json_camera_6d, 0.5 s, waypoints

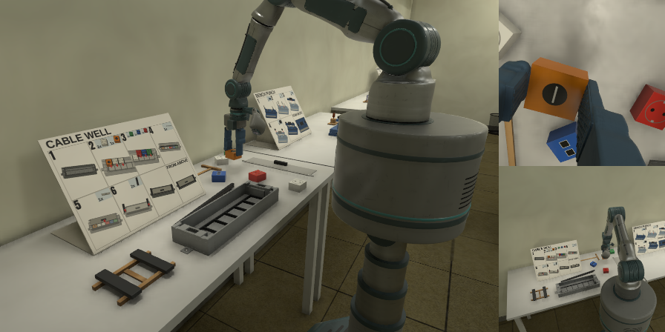R -43 -54 1305, -1 94 34, 73 23 -64, 49. Base. Camera 469, 0 -94 -34
{"arm": {"position": [-0.043, -0.054, 1.305], "rotation": [0.678, -0.247, 0.692, 0.735, 0.235, -0.636], "gripper": 0.049}, "base": [0.000, 0.000, 0.000]}

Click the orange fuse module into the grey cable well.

{"arm": {"position": [-0.066, -0.003, 1.116], "rotation": [0.621, -0.265, 0.738, 0.784, 0.210, -0.584], "gripper": 0.036}, "base": [0.000, 0.000, 0.000]}
